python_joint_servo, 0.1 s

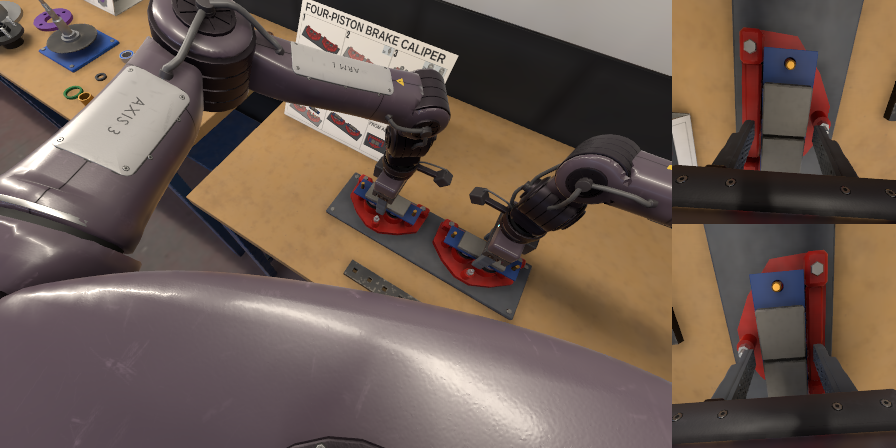R joints 86 65 -107 117 -72 -11 74, 381 -271 83, 0 0 -100, 92 -38 0, 62. L joints 92 -1 -113 75 -68 7 55, 473 -50 83, 0 0 -100, -92 39 0, 62. Torso joints 832. Base. Camera 117 9 661, 42 8 -90, 19 -98 0
right.servo_j([1.496, 1.128, -1.865, 2.047, -1.259, -0.196, 1.288])
right.gripper.move(0.062)
left.servo_j([1.598, -0.022, -1.980, 1.310, -1.180, 0.128, 0.956])
left.gripper.move(0.062)
torso.move(0.832)
base.move(0.000, 0.000, 0.000)

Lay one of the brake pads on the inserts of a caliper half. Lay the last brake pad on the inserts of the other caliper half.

right.servo_j([1.533, 1.151, -1.838, 2.064, -1.307, -0.159, 1.289])
left.servo_j([1.637, 0.015, -1.948, 1.371, -1.213, 0.137, 0.972])
base.move(0.000, 0.000, -0.001)
